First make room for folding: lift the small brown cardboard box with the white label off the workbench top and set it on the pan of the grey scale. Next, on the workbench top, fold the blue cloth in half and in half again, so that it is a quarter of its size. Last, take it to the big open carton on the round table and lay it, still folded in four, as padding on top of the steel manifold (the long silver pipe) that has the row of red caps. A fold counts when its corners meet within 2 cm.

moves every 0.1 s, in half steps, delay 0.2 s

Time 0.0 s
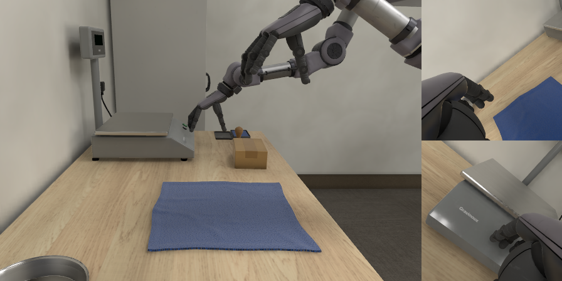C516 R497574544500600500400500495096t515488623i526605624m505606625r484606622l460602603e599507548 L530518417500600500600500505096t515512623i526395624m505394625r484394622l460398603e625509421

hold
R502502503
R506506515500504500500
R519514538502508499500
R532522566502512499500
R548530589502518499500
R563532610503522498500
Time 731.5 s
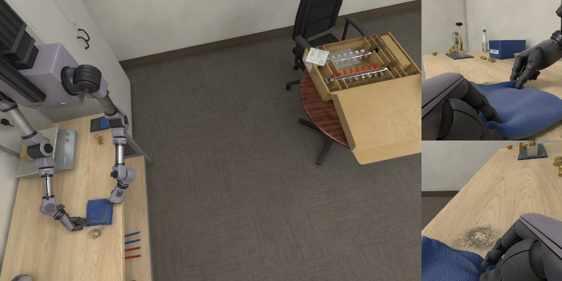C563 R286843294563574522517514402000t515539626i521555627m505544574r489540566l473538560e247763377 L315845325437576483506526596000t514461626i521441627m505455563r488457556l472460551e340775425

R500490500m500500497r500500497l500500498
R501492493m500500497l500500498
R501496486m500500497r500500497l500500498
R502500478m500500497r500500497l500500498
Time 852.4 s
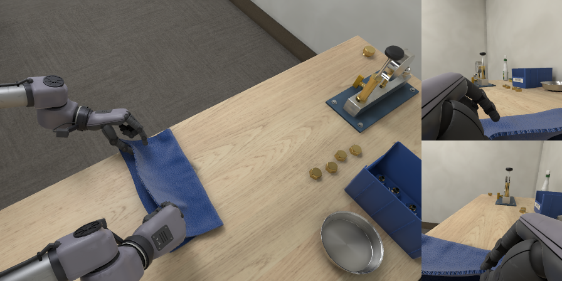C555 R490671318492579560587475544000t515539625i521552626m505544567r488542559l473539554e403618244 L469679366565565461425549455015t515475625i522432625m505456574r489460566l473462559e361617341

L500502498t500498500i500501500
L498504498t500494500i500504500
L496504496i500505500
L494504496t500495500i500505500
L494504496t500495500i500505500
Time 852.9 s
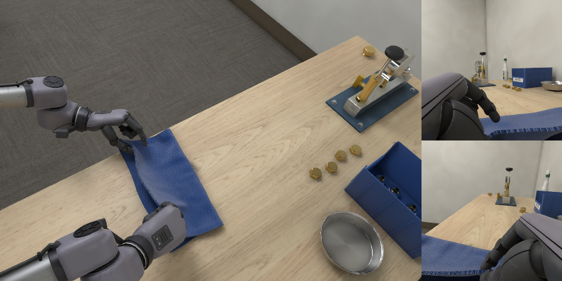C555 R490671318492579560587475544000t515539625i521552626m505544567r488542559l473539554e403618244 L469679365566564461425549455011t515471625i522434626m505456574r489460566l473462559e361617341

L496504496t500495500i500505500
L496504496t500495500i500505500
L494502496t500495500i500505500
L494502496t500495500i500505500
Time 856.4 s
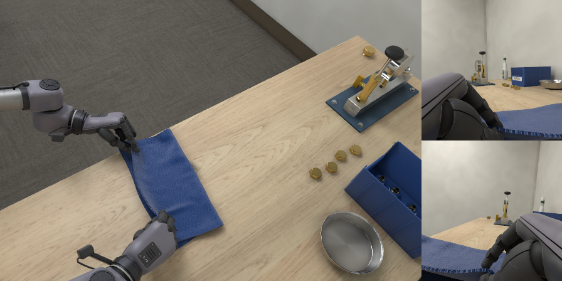C555 R488680316509569572578450538001t515535624i521558625m505544572r489540564l473538558e407619234 L466681364565565461425549455000t514460626i521448626m505455562r488457556l472460551e359617340

R508500503i500499500
R506500502
hold
Rt500501500
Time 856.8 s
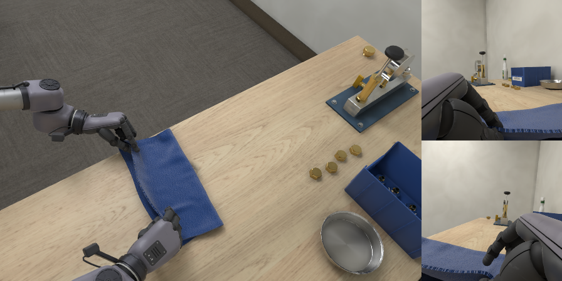C555 R490680317509569572578450538007t515531624i522562625m505544574r489540566l473538559e409619235 L466681364565565461425549455000t514460626i521448626m505455562r488457556l472460551e359617340

hold
Rt500499500
R498500498t500503500i500497500
R494502498t500504500i500496500
R494504496i500496500
R494504498t500504500i500495500
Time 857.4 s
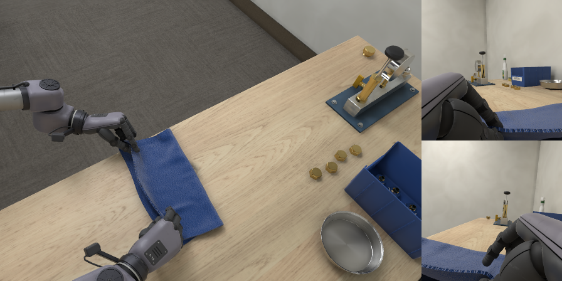C555 R491680317509569572578450538006t515531624i522561625m505544574r489540566l473538559e410619235 L466681364565565461425549455000t514460626i521448626m505455562r488457556l472460551e359617340

R494504496t500503500i500495500
R494504496t500503500i500495500
Rt500504500i500495500
R498502500i500495499
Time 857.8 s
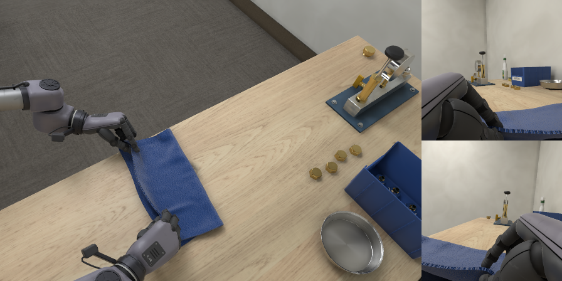C555 R489681317509569572578450538000t515536624i521555626m505544574r489540566l473538559e409619235 L466681364565565461425549455000t514460626i521448626m505455562r488457556l472460551e359617340

Rt500505500i500494498
Rt500506500i500494498
hold
Rt501505499i500496499
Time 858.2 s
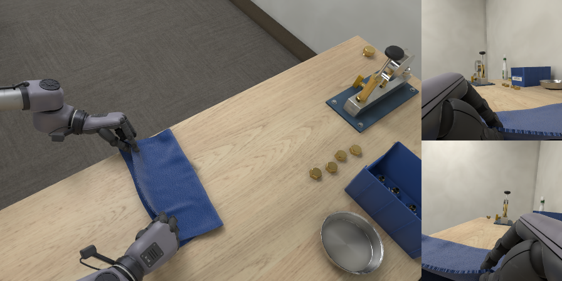C555 R489681317509569572578450538000t515538625i521552626m505544574r489540566l473538559e409619234 L466681364565565461425549455000t514460626i521448626m505455562r488457556l472460551e359617340

Rt501509497i499491497m500500499r500500499l500500499
Rt501514495i499486495m500500497r500500497l500500497
Rt502515494i499485494
R504486504496500504500t502515495m500500497r500500497 L504486500498502506500
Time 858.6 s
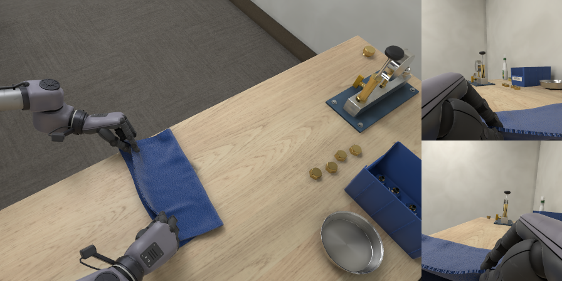C555 R489681317509569572578450538000t515539626i521552626m505544574r489540566l473538559e409619234 L466681364565565461425549455000t514460626i521448626m505455562r488457556l472460551e359617340

R511464507493500511500m500500497r500500497l500500498 L508468501495502514500
R519448511489500515500m500500497l500500498 L513454507493500519500
R525442512487500517500m500500497r500500497l500500498 L517448511493498519500
R529440516487500517500m500500497r500501497l500501498 L523446510493498519500
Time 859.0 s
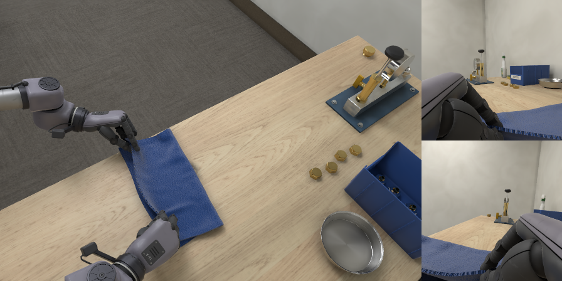C555 R489679317506571570579454540000t515539625i521551626m505544570r489540562l473538556e406619236 L467678364562567459422545456000t514460626i521448626m505455562r488457556l472460551e358618337

R533440515489500515500m500500497l500501498 L527446512493498519500
R535444515489500515500m500500497r500501497l500501498 L529448514493496517500
R537448517489498515500t502515495m500500497r500501498l500501498 L529452514493496517500
R544450521489496513500m500501498 L533454513493496515500
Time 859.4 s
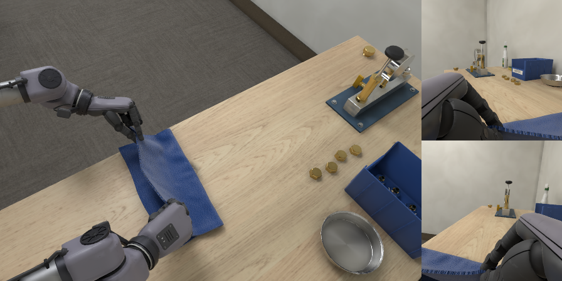C555 R495667319497576564584467543000t514539625i521551626m505544566r488541558l473539553e406619243 L471667366553572456418532453000t514460626i521448626m505455562r488457556l472460551e362618332

R548456520489496513500r500501499l500501499 L539456515493496515500
R552462522489494513500m500501499r500501499l500501499 L541460515493494515500
R554466524491494513500 L543464517493494515500
R556472524491494511500 L546468519495494514500
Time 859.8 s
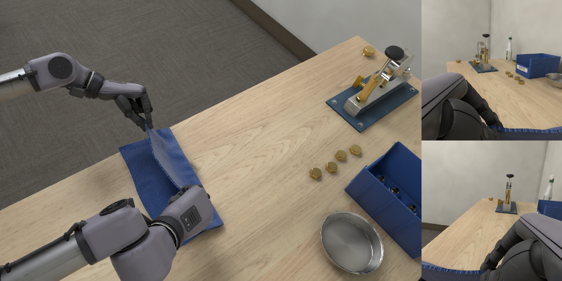C555 R503657323488580558586479547000t514539625i521551626m505545563r488542556l472540551e415617249 L477658369547575454417521449000t514460626i521448626m505455562r488457556l472460551e370616332

R556476526491494511500 L548472520495494512500
R548482522493494509500 L542480519497494510500
R527490514 L521490510
hold
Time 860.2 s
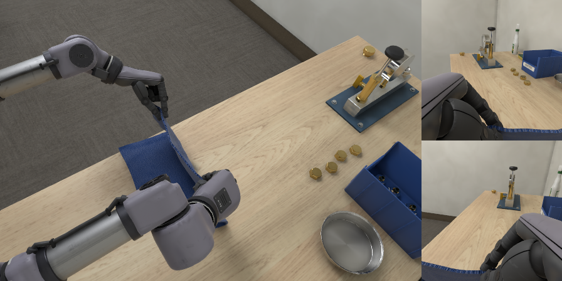C555 R514651328478582552585489552000t514539625i521551626m505545562r488543556l472540551e430612255 L486651372542577452417510445000t514460626i521448626m505455562r488457556l472460551e381611334

hold
L500500500
hold
hold
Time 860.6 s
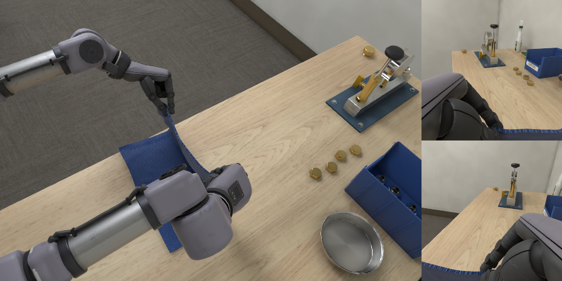C555 R517650329476583551584492553000t514539625i521551626m505545562r488543556l472540551e435609257 L489650374540578452418508443000t514460626i521448626m505455562r488457556l472460551e384610336

hold
hold
hold
R498502498 L498502498
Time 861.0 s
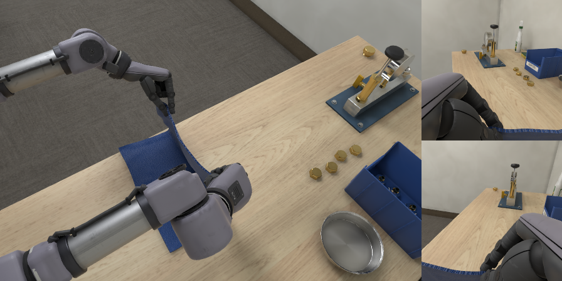C555 R517650329476583551584492553000t514539625i521551626m505545562r488543556l472540551e435609257 L489650374540578452418508443000t514460626i521448626m505455562r488457556l472460551e384610336

R485512491504498496500 L485512491502498494500
R469522482507498491500 L473524482503498490500
R458532477509500489500 L462534477505500488500
R460532479511500487500 L464534479505500488500
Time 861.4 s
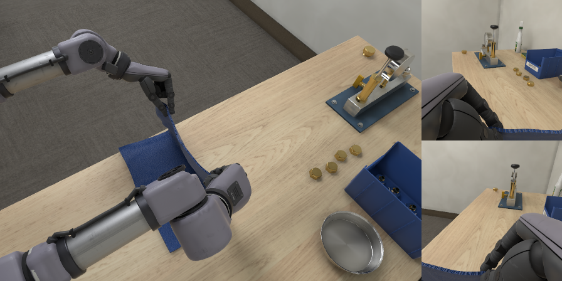C555 R516651329477583551584490554000t514539625i521551626m505545562r488543556l472540551e434610256 L488650374542578453418510443000t514460626i521448626m505455562r488457556l472460551e382611335

R466532481511500487500 L464534481507500485500
R466534479509500489500 L466534479507500487500
R466538477509500489500 L464536479507500485500
R466536479511500489500 L468536480507500485500
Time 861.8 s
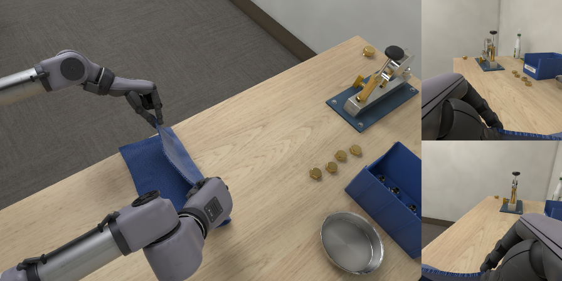C555 R509657325484581557582479553000t514539625i521551626m505545562r488543556l472540551e424615250 L481657369549575456420519443000t514460626i521448626m505455562r488457556l472460551e373615330

R468538480513500487500 L468540480507500483500
R468540480513500485500 L468540480509500483500
R471542482513500485500 L469542482509500483500
R471542482513500485500 L473540484509500483500
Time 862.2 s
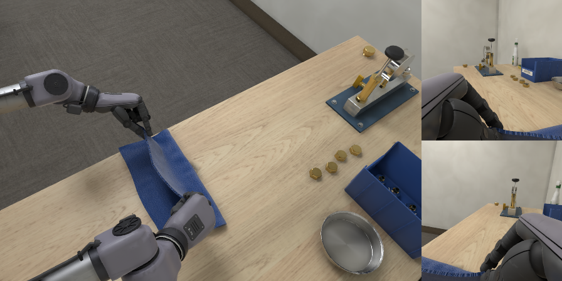C555 R502664321490577563580469551000t514539625i521551626m505545562r488543556l472540551e417618243 L475664365557572460422530445000t514460626i521448626m505455562r488457556l472460551e365617326

R473544484513498487500 L475542486509500483500
R475544486511498487500 L477544486507500483500
R479546486509500489500 L479546488507500485500
R483544487509500491500 L483542491505502490500
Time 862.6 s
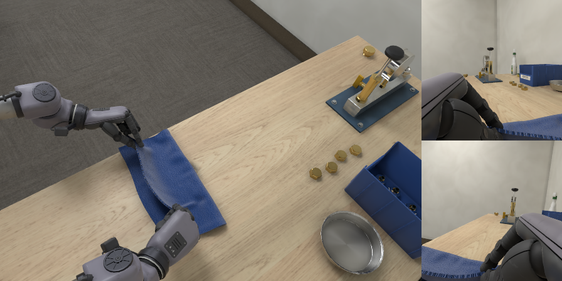C555 R496673318498572569576456548000t514539625i521551626m505545562r488543556l472540551e414618236 L469673362565568465427543447000t514460626i521448626m505455562r488457556l472460551e358618327

R491528491506500494500 L488528495504502494500
hold
R500500502 L500500500
hold
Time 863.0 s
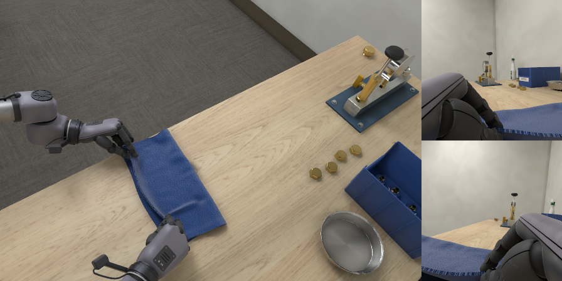C555 R493681315503568573573449545000t514540625i521551626m505545562r488543556l472540551e417618233 L466681360570564467430550449000t514460626i521448626m505455562r488457556l472460551e356618333

hold
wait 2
L502498500
hold
hold
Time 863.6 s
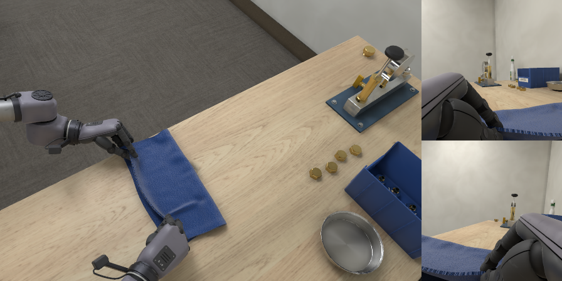C555 R493681315503568573573448545000t514540625i521551626m505545562r488543556l472540551e417618233 L466681360570564467430550449000t514460626i521448626m505455562r488457556l472460551e356618334

hold
R496506496500500502500 L494508498
R493512492 L490514499502498500500
R491516491 L488518497
R494512494 L492514497
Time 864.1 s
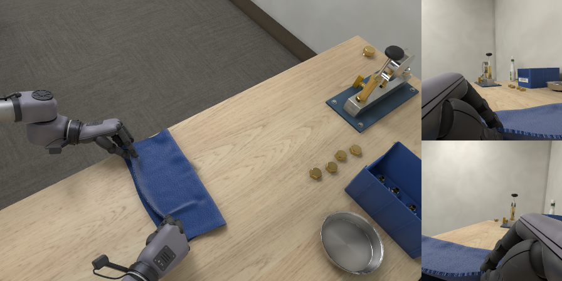C555 R493681315503568573573449545000t514540625i521551626m505545562r488543556l472540551e417618233 L466681360570564467430550449000t514460626i521448626m505455562r488457556l472460551e356618334

R498506498 L496508498
R500502500
hold
hold
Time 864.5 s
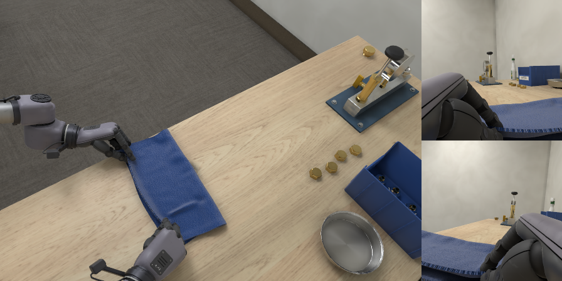C555 R492684314503568573573449545000t514540625i521551626m505545562r488543556l472540551e418618232 L464684359570564468431551449000t514460626i521448626m505455562r488457556l472460551e355618335

R502500502t502512496i499489496m500500501r500500501l500500501 L502500502t502486495i499513495m500500501r500500501l500500501
Rt501502498i500500499m500499505r500498504l500498504 L504500504t502497498i500502499m500501505r500502504l500502504
R504500502t501490499i501515501m500498510r500497507l501497507 L506498506t501510499i501489500m500501506r500502508l501502506
R502498502t501486499i501517500m500500508r500499505l500499506 Lt502514499i502482501m500502508r500500507l500501506
R500496500t502485500i502517499m500500506r500499506l500499505 L498496500t502515499i502483499m500501507r500501506l500501505
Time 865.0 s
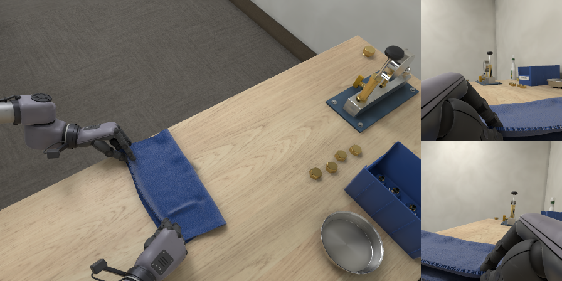C555 R492684314503568573573449545000t514539625i521551626m505545564r488542557l472540552e418618232 L464684360570564468431551449000t514461625i521448626m505455564r488458557l472460552e356618335

R496496498t500492500i500507499m500500503r500500505 L494496496t500508500i501492499m500500505
R490498495i500502500 L489498493i500499499m500499503
R485498491i500499500 L485496491
R479496488i500499500 L479494490i500501500
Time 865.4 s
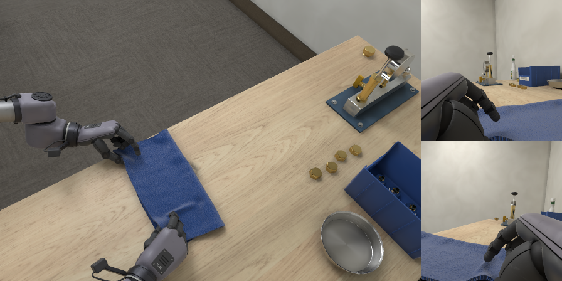C555 R492683314503568573573449545016t516526624i522569625m505544573r489540565l473538559e418618232 L464684360570564468431551449015t516475624i522431625m505457573r489460565l473462559e355618335

R475492484 L475492486
R473482484 L475482484
R475470484t500501500 L475472484
R477456486 L477458484t500499500
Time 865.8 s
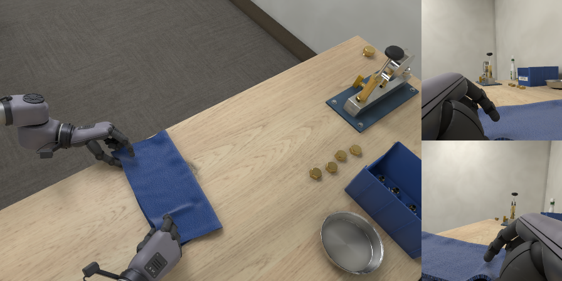C555 R488682312502568573573449545016t515525624i522568625m505543574r489540566l473538559e413619229 L460682358570564468430551449016t515475625i522432625m505456574r489460566l473462559e351619332

R479450488 L479450488
R487464493 L487462493
hold
R500496502502500500500
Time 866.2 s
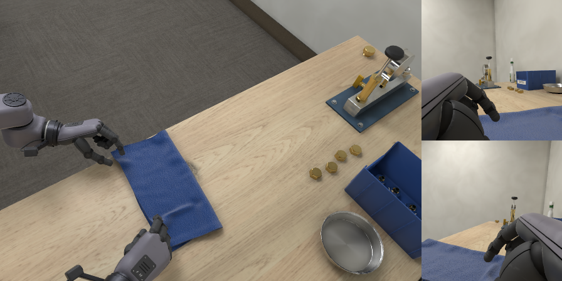C555 R483674309502568573573449545015t515525624i522568625m505543574r489540566l473538559e403619225 L455675355570564468430551449015t515475625i522432625m505456574r489460566l473462559e343619323

hold
hold
hold
hold
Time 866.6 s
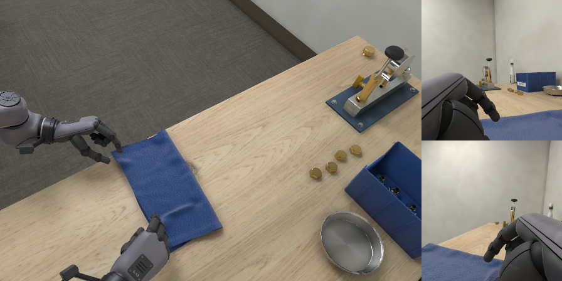C555 R483672308502568574573449545015t515525624i522568625m505543574r489540566l473538559e402619224 L455673354570564468431551449015t515474625i522432625m505456574r489460566l473462559e342619322

R523508516492504507500
R546516531487506515500
R557518542485506517500
R551522532487506515500
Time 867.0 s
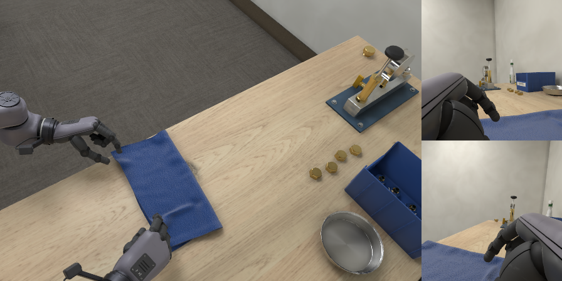C555 R485674310501570571576452545015t515525624i522568625m505543574r489540566l473538559e402619226 L455673354570564468431551449015t515474625i522432625m505456574r489460566l473462559e342619322

R536526519491504509500
R521526510
R510524501
R508520495
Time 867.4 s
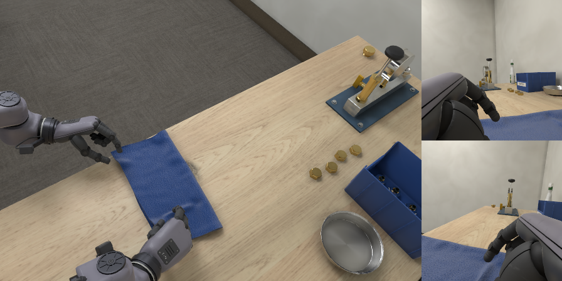C555 R494679316497575566581463546015t515525624i522568625m505543574r489540566l473538559e411619237 L455673355570564468431551449015t515474625i522432625m505456574r489460566l473462559e342619322

R508518493
R508514495
R504510498
hold
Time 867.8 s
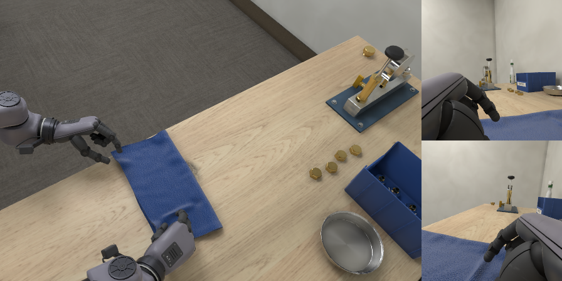C555 R496683315497575566581463546015t515525624i522568625m505543574r489540566l473538559e415618238 L455673354570564468431551449015t515474625i522432625m505456574r489460566l473462559e342619322

hold
hold
R496492498
R492484497
R487480493
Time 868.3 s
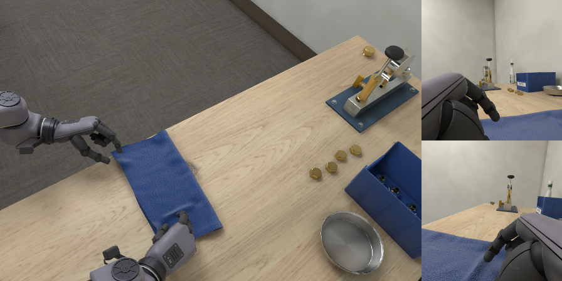C555 R496683315497575566581463546015t516526624i522568625m505543574r489540566l473538559e416618238 L455673354570564468431551449015t515474625i522432625m505456574r489460566l473462559e342619322

R485484491
R487494491
R492502495
R498510496
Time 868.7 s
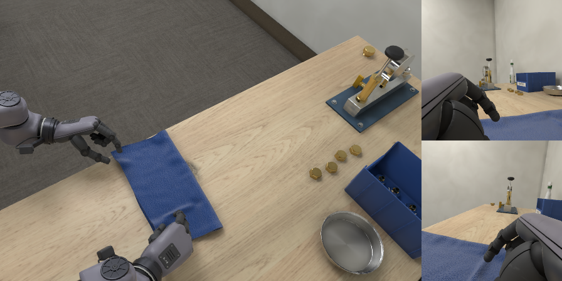C555 R494680314497575566581463546015t515526624i522568625m505543574r489540566l473538559e412619236 L455673354570564468431551449015t515474625i522432625m505456574r489460566l473462559e342619322

R500514496
R504516494
R504512494
R504508496
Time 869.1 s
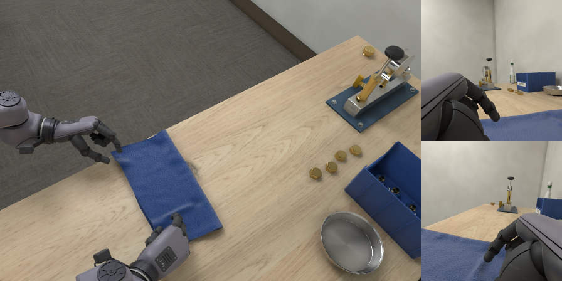C555 R493682313497575566581463546015t515526624i522568625m505543574r489540566l473538559e412619235 L455673354570564468431551449015t515474625i522432625m505456574r489460566l473462559e342619322

hold
hold
hold
R498462506500498504500 L514472501494508506500
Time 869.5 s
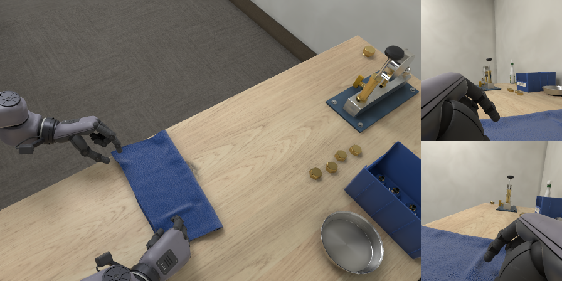C555 R493683312497575566581463546015t516526624i522568625m505543574r489540566l473538559e413619235 L455673354570564468431551449015t515474625i522432625m505456574r489460566l473462559e342619322

R497426514500494506500t499499500 L530448504489516515500
R495416535499486512500 L545444509488520521500
R492430549497480518500 L549458510486522523500
R490442559498476522500 L551468510486524525500
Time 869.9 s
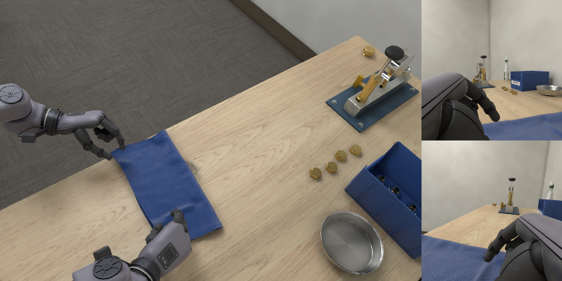C555 R493674314493575566580465548015t515525624i522568625m505543574r489540566l473538559e410619235 L458666354563566460424544452015t515474625i522432625m505456574r489460566l473462559e345619321

R489448561498474524500 L551470510486526525500
R489450561498472524500 L551472508486526525500
R488454557498474522500 L547474508486522523500
R493470537499484514500 L531482506491514515500
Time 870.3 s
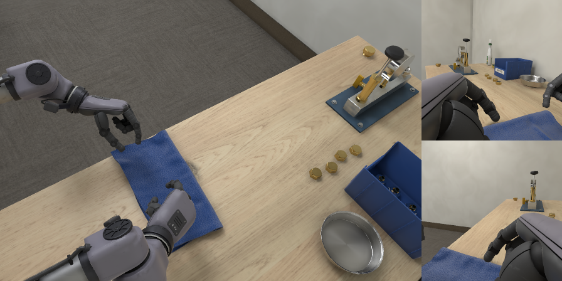C555 R490662325471573562575478562016t515525624i522568625m505543574r489540566l473538559e414618243 L468660355543570444411525463015t515474625i522432625m505456574r489460566l473462559e359618327

L510492501496506506500
hold
hold
L502500502
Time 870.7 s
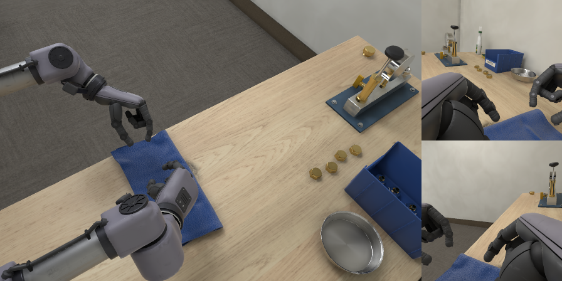C555 R488657331459571558571485569016t515525624i522568625m505543574r489540566l473538559e420616250 L472657356531571437406515470015t515474625i522432625m505456574r489460566l473462559e369616334

hold
hold
B500504496
B500510490
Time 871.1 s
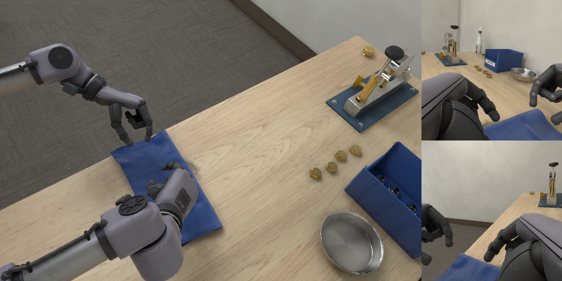C555 R488657331459570558571485569016t515525624i522568625m505543574r489540566l473538559e420616249 L473657356532571437406515470015t515474625i522432625m505456574r489460566l473462559e369616334

B500517483
B500522478
B500527473
B500532468
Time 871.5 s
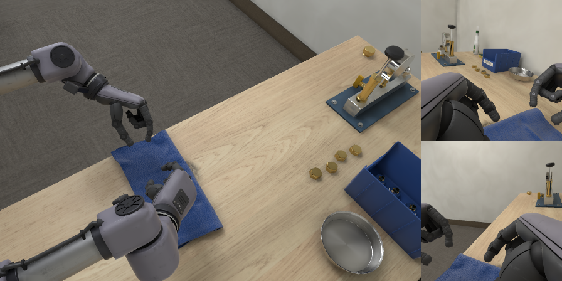C555 R487657331461570559573485567016t515525624i522568625m505543574r489540566l473538559e418616251 L473657357530571436405515473015t515474625i522432625m505456574r489460566l473462559e369616337

B500537463
B501542458
B501546453
B501552448
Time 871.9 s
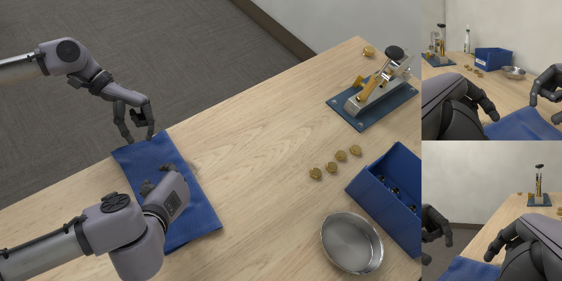C555 R485657331467570563579485559016t515525624i522568625m505543574r489540566l473538559e409616258 L473657358523571433403515482015t515474625i522432625m505456574r489460566l473462559e368616347

B501556444
B502560440
B502563437
B503566434
